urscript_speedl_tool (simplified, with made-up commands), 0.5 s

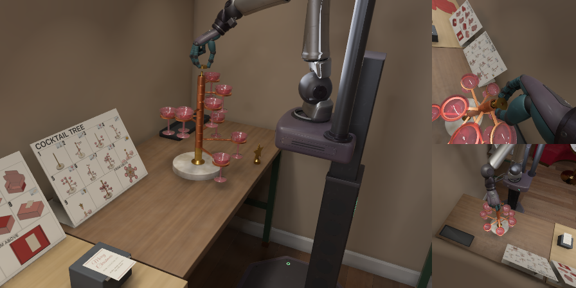R -33 317 1475, 0 100 -1, -98 0 -19, 23, tips 16 25 125, 24 62 126, 6 64 125, -10 43 56, -22 41 51. Base. Camera 775, 2 41 91, 100 -6 0

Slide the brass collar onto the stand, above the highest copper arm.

speedl(in_tool([0.005, 0.004, 0.004, 0.00, 0.00, 0.00]), a=5)
rq_move(232)
set_thumb([0.000, 0.000, 0.000])
set_index([0.000, 0.000, 0.000])
set_middle([0.000, 0.000, 0.000])
set_ring([0.000, 0.000, 0.000])
set_little([0.000, 0.000, 0.000])
set_base([0.000, 0.000, 0.000])
